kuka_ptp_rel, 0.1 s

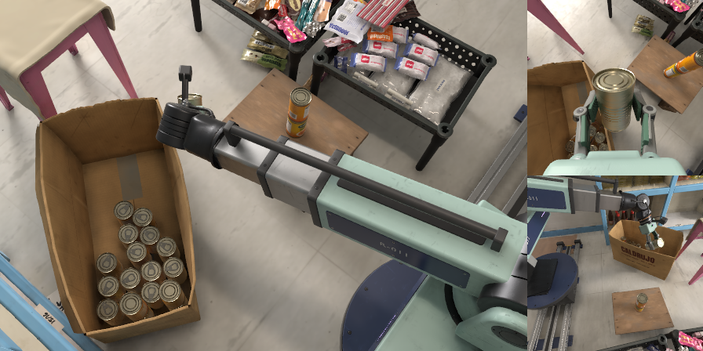R joints -8 75 76 76 -34 -60 70, 721 -12 424, 38 -43 -82, -75 -66 0, 51. Torso joints 275. Base. Camera 236 375 1484, 24 -33 -92, -77 -63 3

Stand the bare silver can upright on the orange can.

PTP_REL {A1 0.57, A2 -0.90, A3 -4.1, A4 -4.1, A5 -3.45, A6 0.94, A7 2.41}
GRIP(41.6)
